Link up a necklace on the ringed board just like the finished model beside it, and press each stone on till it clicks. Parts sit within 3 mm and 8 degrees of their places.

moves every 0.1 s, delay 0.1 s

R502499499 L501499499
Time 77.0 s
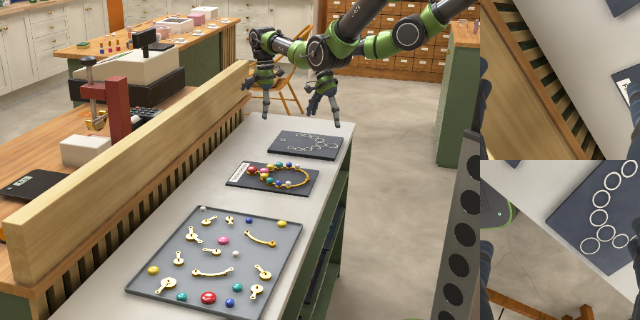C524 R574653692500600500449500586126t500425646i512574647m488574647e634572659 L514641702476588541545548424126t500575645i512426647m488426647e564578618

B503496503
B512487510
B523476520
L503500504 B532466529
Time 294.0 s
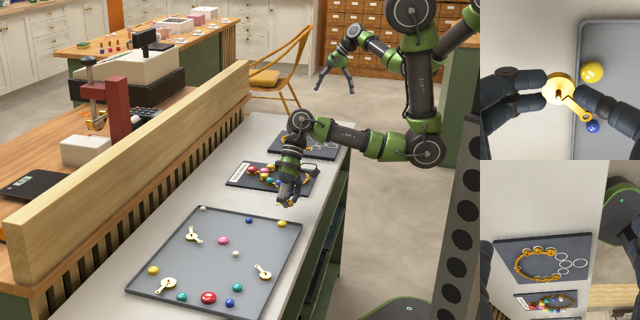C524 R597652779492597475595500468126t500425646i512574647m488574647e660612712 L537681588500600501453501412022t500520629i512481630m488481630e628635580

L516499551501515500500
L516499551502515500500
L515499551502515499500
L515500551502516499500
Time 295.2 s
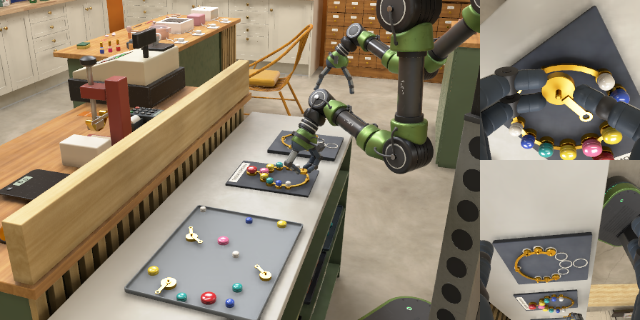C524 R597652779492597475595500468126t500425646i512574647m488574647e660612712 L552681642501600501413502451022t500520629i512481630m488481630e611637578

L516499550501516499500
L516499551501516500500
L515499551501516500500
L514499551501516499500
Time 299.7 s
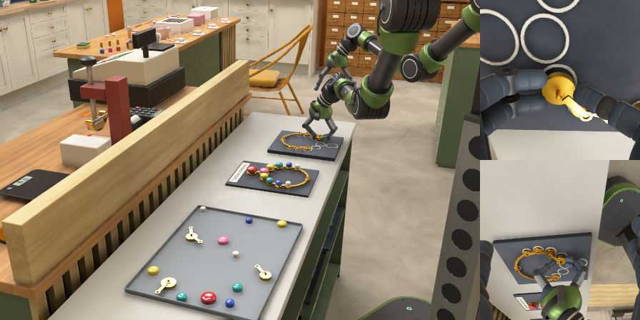C524 R597652779492597475595500468126t500425646i512574647m488574647e660612712 L578689731502600499408502540022t500520629i512481630m488481630e601622638

L500499498
L501499498
hold
L501500499
hold
L500501499
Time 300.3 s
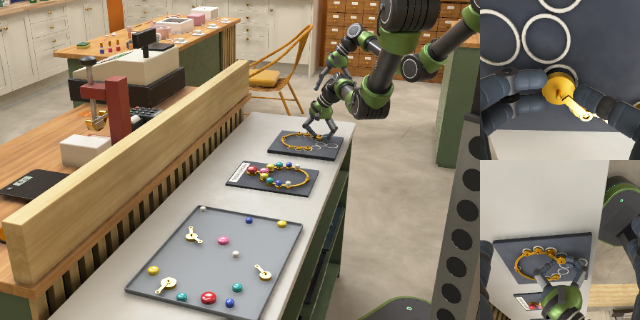C524 R597652779492597475595500468126t500425646i512574647m488574647e660612712 L578689731502600499408502540022t500520629i512481630m488481630e601622638

hold
L500501498
L500501498
L500502498
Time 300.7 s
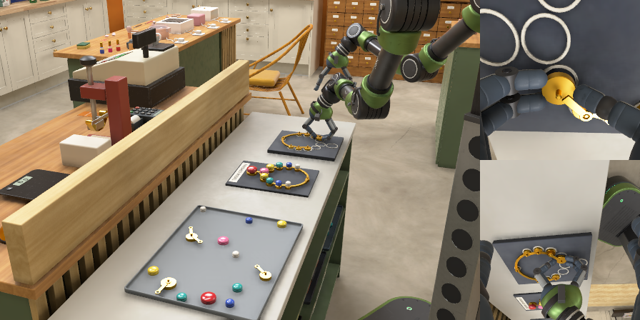C524 R597652779492597475595500468126t500425646i512574647m488574647e660612712 L578689731502600498408502540022t500520629i512481630m488481630e601622638

L500502499
L500502499
hold
L500501499
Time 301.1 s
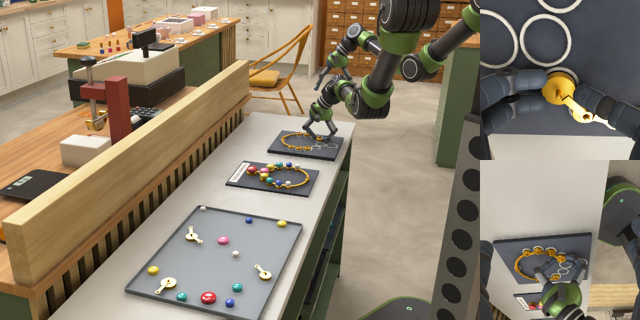C524 R597652779492597475595500468126t500425646i512574647m488574647e660612712 L578690731502600498408502540022t500520629i512481630m488481630e601622639

L500501499
hold
hold
Lt500498499
Lt500499500i500501500m500501500
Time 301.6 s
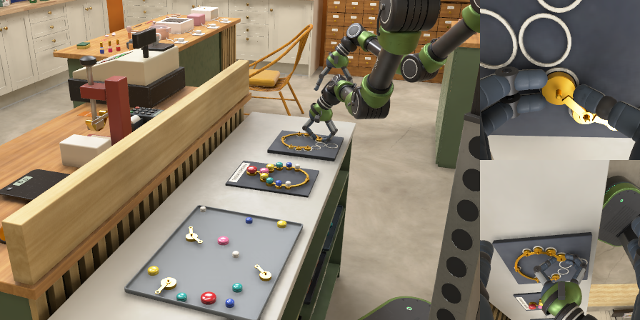C524 R597652779492597475595500468126t500425646i512574647m488574647e660612712 L578691731502600499408502540022t500520629i512481630m488481630e601622639

Lt500501500i500499500m500499500
Lt500502500i500498500m500498500
Lt500502500i500497500m500497500
Lt500502500
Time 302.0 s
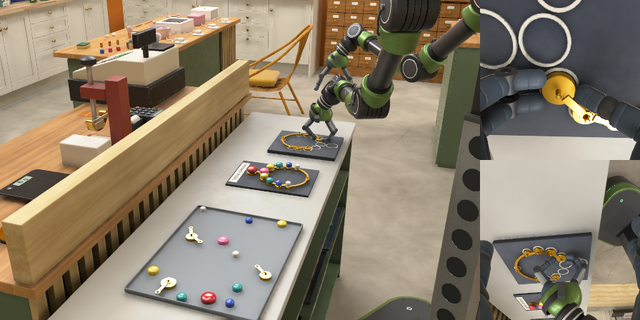C524 R597652779492597475595500468126t500425646i512574647m488574647e660612712 L578691731502600499408502540025t500522629i512479630m488480630e601622639

Lt500503500i500496500m500496500
Lt500503500i500495500m500495500
Li500495500m500495500
Lm500498500
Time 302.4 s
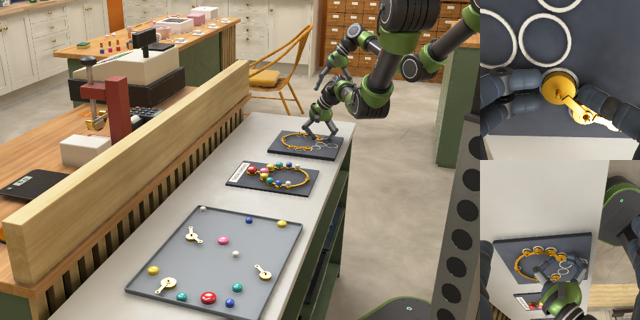C524 R597652779492597475595500468126t500425646i512574647m488574647e660612712 L578691731502600499408502540032t500525629i512475630m488475630e601622639

Lt500501500i500499500
Lt500501500i500501500
hold
Lt500501500
Lt500501500
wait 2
L500497498
R500500498e499492501 L500492498e499492502
Re500487500 L500487498e499486502
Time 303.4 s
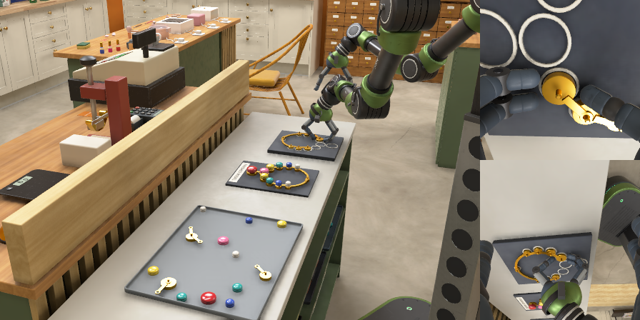C524 R597652779492597475595500468126t500425646i512574647m488574647e660612712 L578690731502600499408502540034t500526629i512475630m488475630e601622638

Re500481499 L500482499e499479503
Re500480500 L500480499e499478503
R500499499e500479500 L500479499e499478503
Re500481500 L500480499e499480502
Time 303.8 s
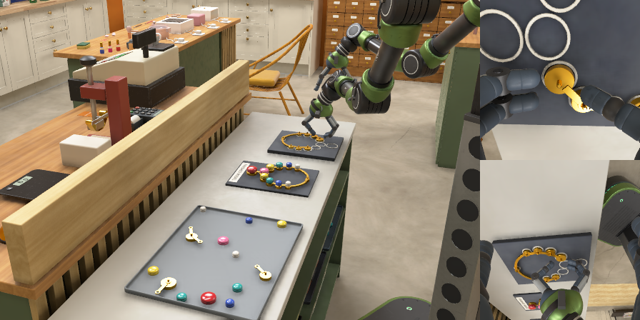C524 R597652779492597475595500468126t500425646i512574647m488574647e661606711 L578685731502600499408502540034t500526629i512475630m488475630e601615639

R500498499e499484501 L500484498e499483502
Re499489501 L500489498e499488502
L500495498
R500499498
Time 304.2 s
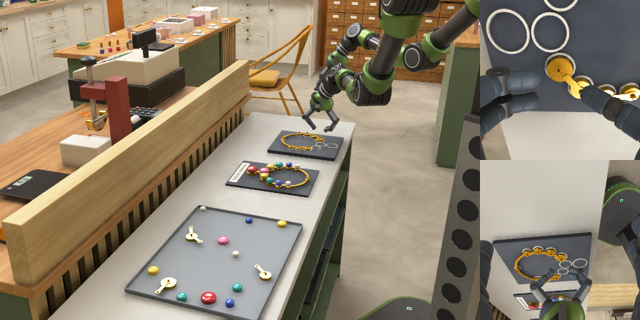C524 R597652779492597475595500468126t500425646i512574647m488574647e661602711 L578680731502600499408502540034t500526629i512475630m488475630e601611639

hold
hold
L499499497
L499499495
L497499490500498500500
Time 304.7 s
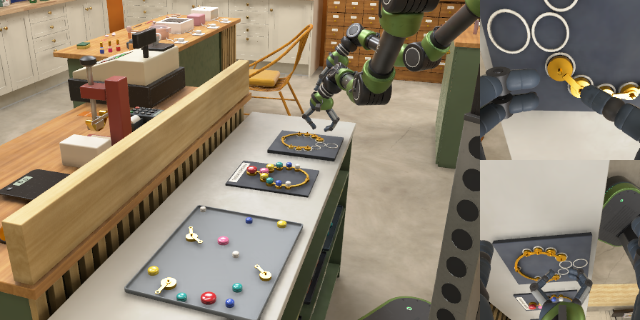C524 R597652779492597475595500468126t500425646i512574647m488574647e661602711 L578680730502600499408502540034t500526629i512475630m488475630e601611638

L494499484500496500500
L490499473500493500500
L487499464500491500500
L484499454500489500500
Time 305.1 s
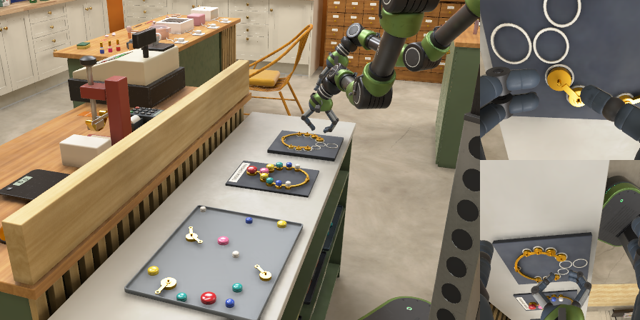C524 R597652779492597475595500468126t500425646i512574647m488574647e661602711 L576680724502600499406502535034t500526629i512475630m488475630e601615631

L483499448500488500500
L482498442500487500500
L481498438500486500500
L480498438500485501500
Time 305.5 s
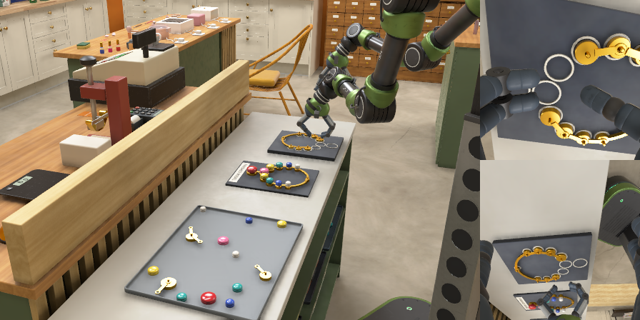C524 R597652779492597475595500468126t500425646i512574647m488574647e661602711 L570679707502600499402502521034t500526629i512475630m488475630e601622615

L478499438500485501500
L477498439500485501500
L477498439499485500500
L478499440499485500500
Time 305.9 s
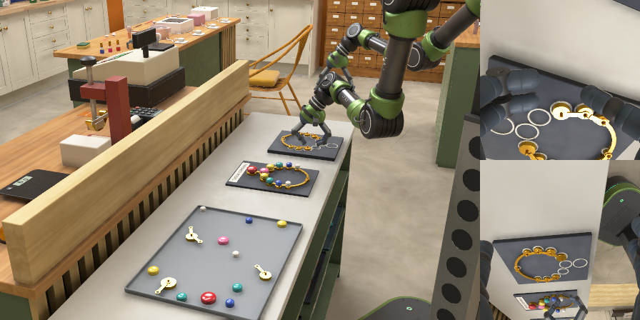C524 R597652779492597475595500468126t500425646i512574647m488574647e661602711 L562679685501600501400501503034t500526629i512475630m488475630e602626599

L478501441499486500500
L479502440500486501500
L479501439500485501500
L479500439499485501500
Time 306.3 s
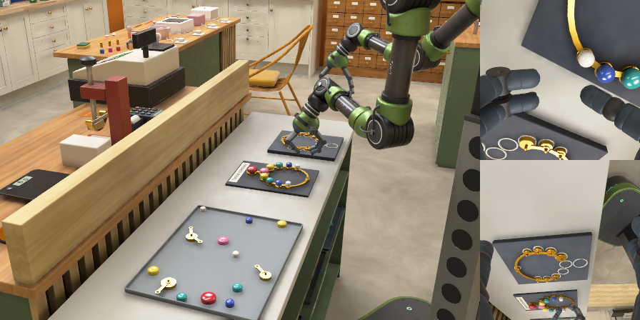C524 R597652779492597475595500468126t500425646i512574647m488574647e661602711 L555679665501600501401501485034t500526629i512475630m488475630e606627586

L479500439499485501500
L478500440499486501500
L478499440500485501500
L478498440500485501500
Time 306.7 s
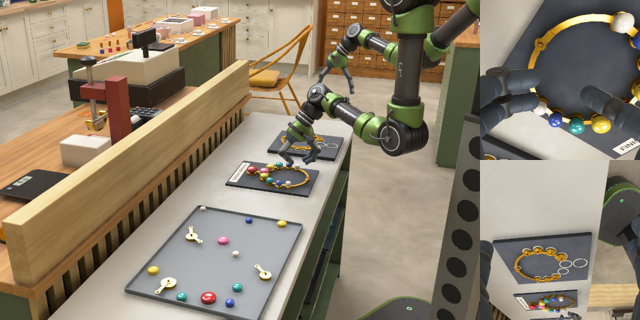C524 R597652778492597475595500468126t500425646i512574647m488574647e661602711 L546679641501600501406501466034t500526629i512475630m488475630e613626577

L479499440499485501500
L479499440499486500500
L479500441499486501500
L481499439499488501500
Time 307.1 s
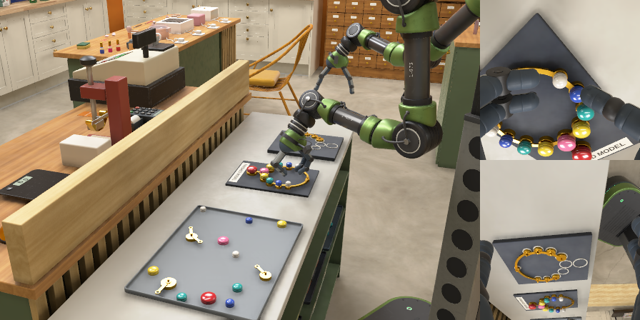C524 R597652778492597475595500468126t500425646i512574647m488574647e661602711 L540679623501600501412501452034t500526629i512475630m488475630e621624575

L484499438499489501500
L486498436499491501500
L486499435499491501500
L487500435499492501500
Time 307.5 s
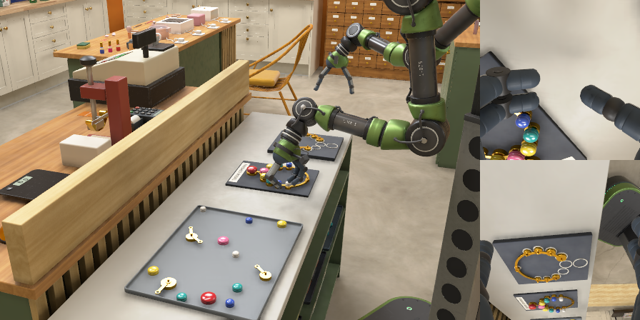C524 R597652778492597475595500468126t500425646i512574647m488574647e661602711 L533678599500600501420501440034t500526629i512475630m488475630e628623579

L486501436499492500500
L487501436499492500500
L486501436499492501500
L487500436499492501500
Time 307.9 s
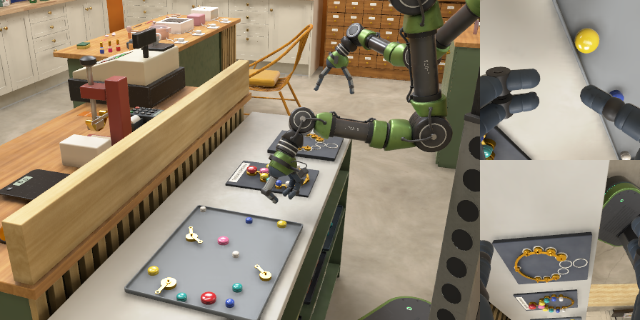C524 R597652779492597475595500468126t500425646i512574647m488574647e661602711 L529679580501600501426501433034t500526629i512475630m488475630e628624587

L487500437499492500500
L487498437499492500500
L487498436499492500500
L488499435499492501500
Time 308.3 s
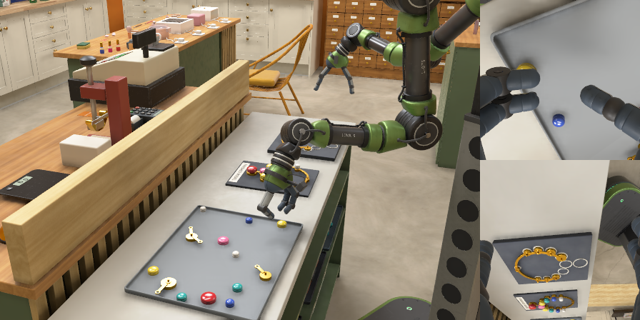C524 R597652779492597475595500468126t500425646i512574647m488574647e661602711 L525679558500600501433501426034t500526629i512475630m488475630e619625591

L489500435499492500500
L489500435499492500500
L489500435499492500500
L490500436499492500500
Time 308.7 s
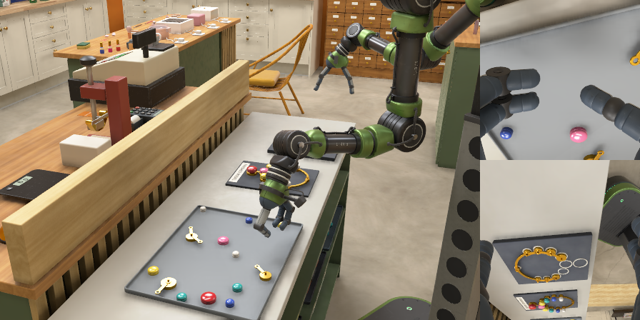C524 R597652778492597475595500468126t500425646i512574647m488574647e661602711 L521679536500600501441501420034t500526629i512475630m488475630e607627588

L490502440499492500500
L492510451499494500500
L494518464499495500500
L497523480
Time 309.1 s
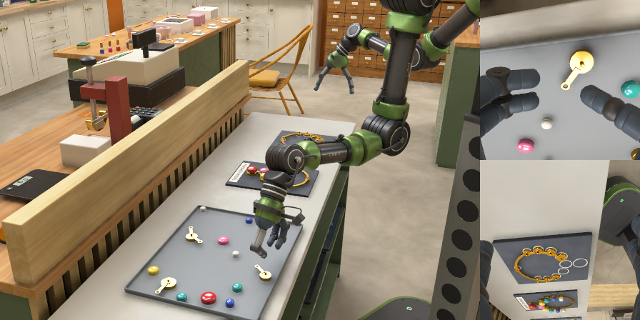C524 R597652778492597475595500468126t500425646i512574647m488574647e661602711 L518682515501600501448501414034t500526629i512475630m488475630e596626580

L499521491
L500515498
L500508500
hold
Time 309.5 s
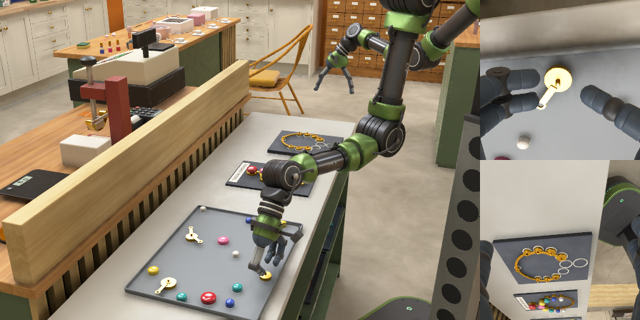C524 R597652778492597475595500468126t500425646i512574647m488574647e661602711 L517688513501600501449501414034t500526629i512475630m488475630e595626579

hold
L501500499
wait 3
L501499500
L502499501
hold
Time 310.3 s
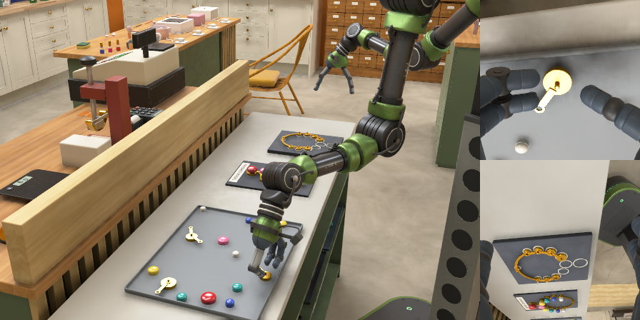C524 R597652778492597475595500468126t500425646i512574647m488574647e661602711 L517689513500600500449501414034t500526629i512475630m488475630e595626579

hold
hold
L501500500
L500502500500501500500
L499503500
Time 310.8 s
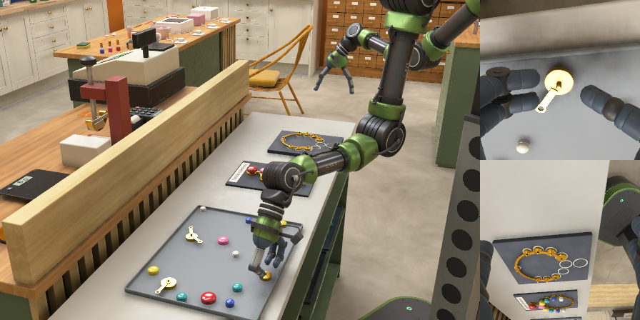C524 R597652778492597475595500468126t500425646i512574647m488574647e661602711 L517689513500600500449501414034t500526629i512475630m488475630e595626579

L498504500500502501500
L498505500
L499506500
L500507500500500500500
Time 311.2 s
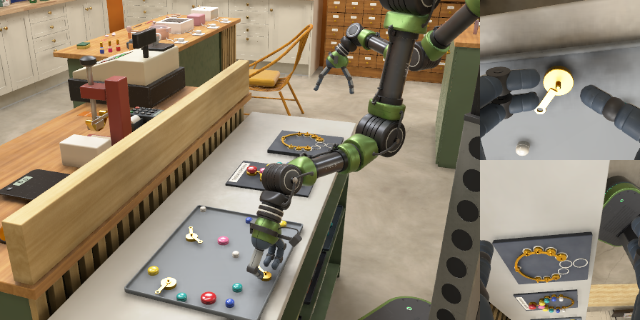C524 R597652778492597475595500468126t500425646i512574647m488574647e661602711 L516691514500600500448500415034t500526629i512475630m488475630e595626579

L501506499
L501505500
L501504500
hold
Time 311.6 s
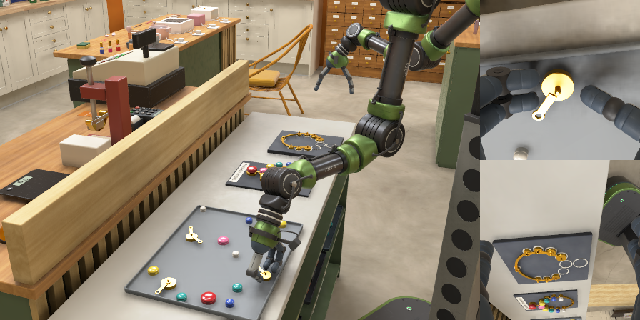C524 R597652778492597475595500468126t500425646i512574647m488574647e661602711 L516693514500600500448500415034t500526629i512475630m488475630e594625579

L501502500
hold
L500502499
hold
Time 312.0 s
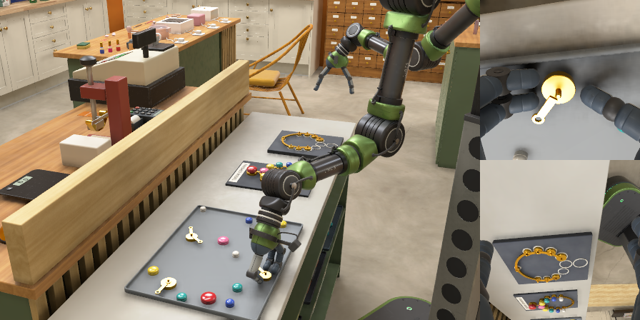C524 R597652778492597475595500468126t500425646i512574647m488574647e661602711 L516694514500600500448500415034t500526629i512475630m488475630e594625579

L501502500
L501501500
L501502500
L501499500t500501501
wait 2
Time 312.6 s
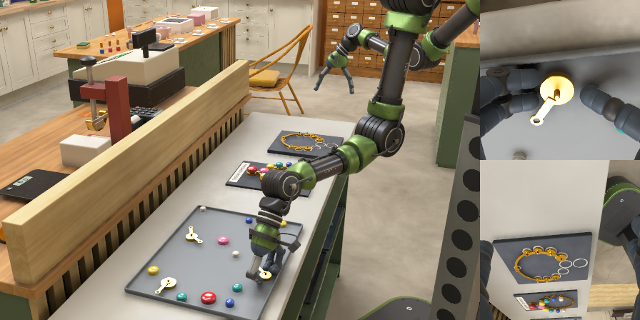C524 R597652778492597475595500468126t500425646i512574647m488574647e661602711 L516694514500600500448500415034t500526629i512475630m488475630e594625579

L501500499
Lt500500501
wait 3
Lt500495500i500504500m500504500
hold
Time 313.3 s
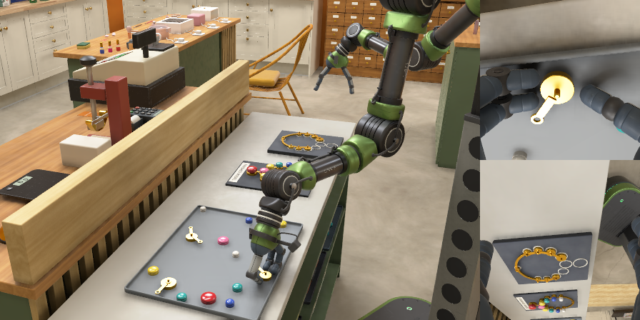C524 R597652778492597475595500468126t500425646i512574647m488574647e661602711 L516694514500600500448500415031t500524630i512477630m488476630e594625579

Lt500495500i500504501m500504501
Lt500495500i500504501m500504501
Lt500495500i500505500m500505500
Lt500499500i500502500m500505500
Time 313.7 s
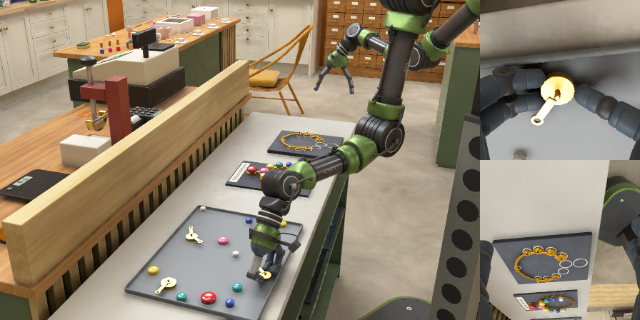C524 R597652778492597475595500468126t500425646i512574647m488574647e661602711 L516694513500600500448500415022t500520630i512480631m488480631e594625579

L501501500t500499499i500501499m500501499
Lt500497498i500502499m500502499
Lt500496498i500502498m500502498
L501500500i500503499
hold
L501500500
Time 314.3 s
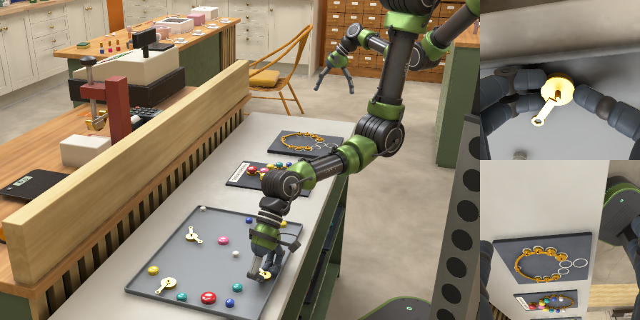C524 R597652778492597475595500468126t500425646i512574647m488574647e661602711 L516694514500600500448500415022t500520629i512480631m488480630e594625579

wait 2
L501499500
L501497500
L501495500
L500492500
L500490499
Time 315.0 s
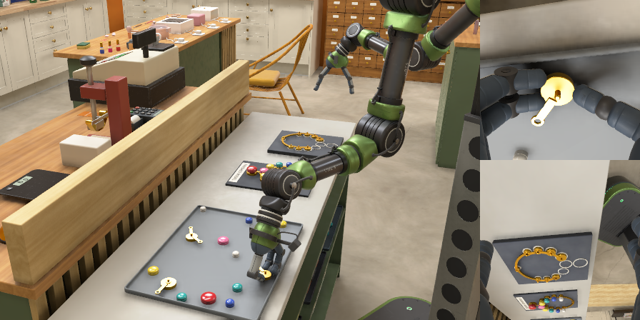C524 R597652778492597475595500468126t500425646i512574647m488574647e661602711 L516692514500600500448500415022t500520629i512480631m488480630e595626579

L500489499
L501490499
L501491499
L502493499
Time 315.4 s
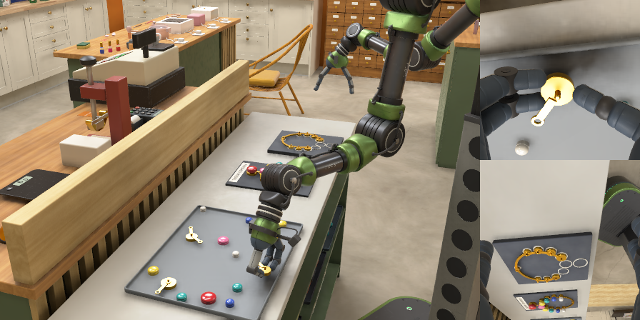C524 R597652778492597475595500468126t500425646i512574647m488574647e661602711 L516689514500600500448500415022t500520629i512480631m488480630e595626579

L501494499
hold
L501498500
hold
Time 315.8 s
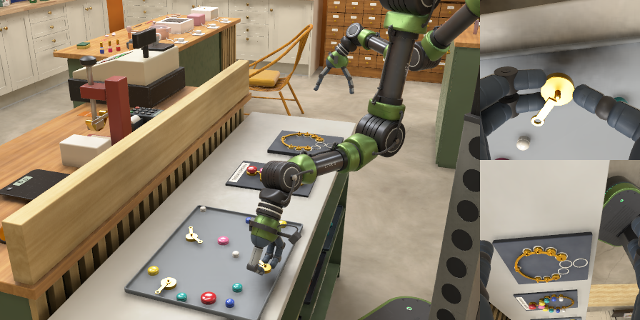C524 R597652778492597475595500468126t500425646i512574647m488574647e661602711 L516688514500600500448500415022t500520629i512480631m488480630e595626579

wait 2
L501499501
L501498502
L500496506500499500500
L500493511
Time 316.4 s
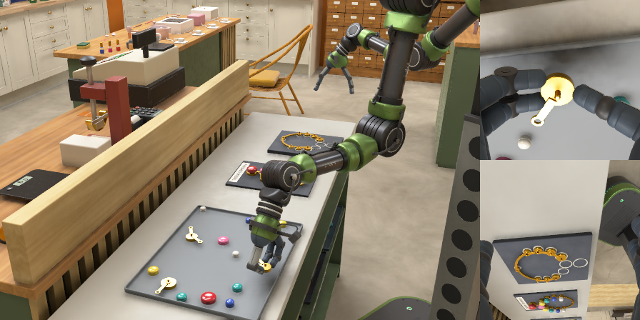C524 R597652778492597475595500468126t500425646i512574647m488574647e661602711 L516687514500600500448500415022t500520629i512480631m488480630e595626579

L499490519500498501500
L499487526500497501500
L500486534499495501500
L501487541499494501500
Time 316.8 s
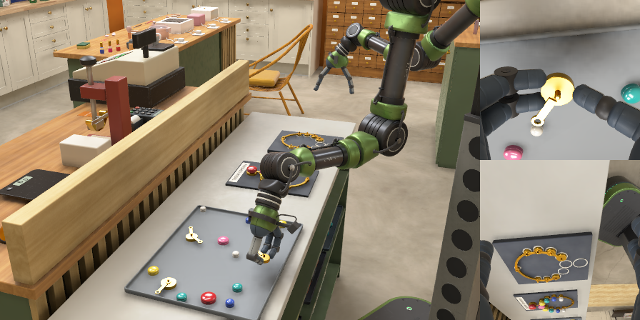C524 R597652778492597475595500468126t500425646i512574647m488574647e661602711 L515684522499600500451499413022t500520629i512480631m488480630e598626583

L502490546500494501500
L502493549500494501500
L502495550500494502500
L502497550500494502500
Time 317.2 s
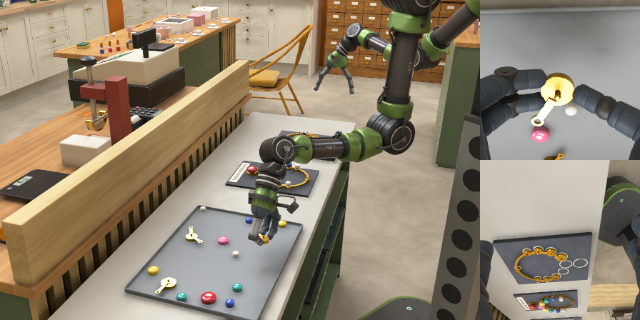C524 R597652778492597475595500468126t500425646i512574647m488574647e661602711 L516681539498600498458498409022t500519629i512480631m488480630e605627587

L503497550501493503500
L503497550501493503500
L503498550501493503500
L502498550501494503500
